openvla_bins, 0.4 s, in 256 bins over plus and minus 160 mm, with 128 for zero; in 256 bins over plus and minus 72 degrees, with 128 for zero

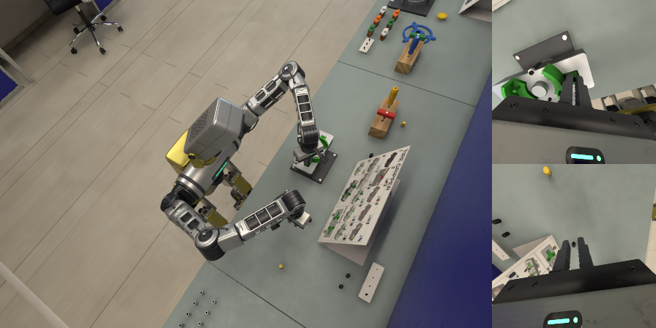R 177 215 1160, 14 46 88, -77 -50 39, 16. L 261 -10 1321, 14 46 88, -91 42 -8, 7. Base. Camera 1316, -13 -46 -88

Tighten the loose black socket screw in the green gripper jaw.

128 128 128 128 128 128 36 128 128 128 139 166 199 0 128 128 128
